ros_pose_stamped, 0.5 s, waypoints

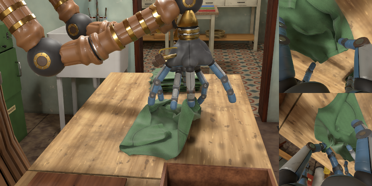R 712 -248 133, 5 -1 -100, 8 100 -1, 0, tips 0 -11 179, 116 0 177, 1 9 179, -116 0 177. L 699 3 44, -3 -5 -100, -97 23 2, 119, tips 0 70 179, 146 0 158, 0 -69 179, -146 0 158. Camera 611 -1205 500, -5 94 -34, 100 4 -3
right_pose: {position: {x: 0.7119, y: -0.2477, z: 0.1334}, orientation: {x: 0.041, y: 0.999, z: -0.004, w: 0.026}}
right_gripper: {position: 0.0003}
right_thumb: {thumb_x: 0.0000, thumb_y: -0.0108, thumb_z: 0.1794}
right_index: {index_x: 0.1158, index_y: 0.0000, index_z: 0.1766}
right_middle: {middle_x: 0.0007, middle_y: 0.0091, middle_z: 0.1792}
right_ring: {ring_x: -0.1157, ring_y: 0.0000, ring_z: 0.1769}
left_pose: {position: {x: 0.6988, y: 0.0031, z: 0.0438}, orientation: {x: 0.622, y: -0.782, z: 0.010, w: 0.027}}
left_gripper: {position: 0.1192}
left_thumb: {thumb_x: 0.0000, thumb_y: 0.0697, thumb_z: 0.1791}
left_index: {index_x: 0.1459, index_y: 0.0000, index_z: 0.1577}
left_middle: {middle_x: -0.0001, middle_y: -0.0690, middle_z: 0.1791}
left_ring: {ring_x: -0.1461, ring_y: 0.0002, ring_z: 0.1575}

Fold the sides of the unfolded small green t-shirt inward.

right_pose: {position: {x: 0.7119, y: -0.2478, z: 0.1334}, orientation: {x: 0.041, y: 0.999, z: -0.004, w: 0.026}}
right_gripper: {position: 0.0000}
right_thumb: {thumb_x: 0.0000, thumb_y: 0.0167, thumb_z: 0.1606}
right_index: {index_x: 0.1167, index_y: 0.0000, index_z: 0.1764}
right_middle: {middle_x: 0.0001, middle_y: -0.0286, middle_z: 0.1494}
right_ring: {ring_x: -0.1159, ring_y: 0.0000, ring_z: 0.1769}
left_pose: {position: {x: 0.7003, y: 0.0022, z: 0.0221}, orientation: {x: 0.619, y: -0.785, z: 0.008, w: 0.028}}
left_gripper: {position: 0.1229}
left_thumb: {thumb_x: 0.0000, thumb_y: 0.0717, thumb_z: 0.1791}
left_index: {index_x: 0.1462, index_y: 0.0000, index_z: 0.1578}
left_middle: {middle_x: -0.0001, middle_y: -0.0709, middle_z: 0.1791}
left_ring: {ring_x: -0.1461, ring_y: 0.0002, ring_z: 0.1577}
